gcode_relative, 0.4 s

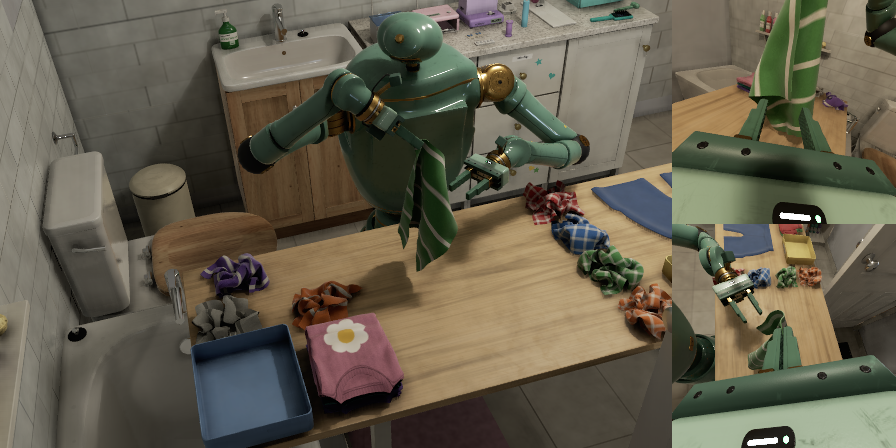R 464 -119 407, 24 70 -67, 94 0 34, 2. L 418 18 210, 44 -89 -9, -90 -45 -1, 45. Base. Camera 1736 -585 1243, -77 16 -62, 26 96 -7

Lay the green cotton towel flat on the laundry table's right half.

T1 G91 G1 X0.0 Y0.0 Z0.0 A0.0 B0.0 C0.0 S0.0
T2 G91 G1 X1.7 Y-2.4 Z-0.1 A-2.5 B-0.3 C0.8 S44.7
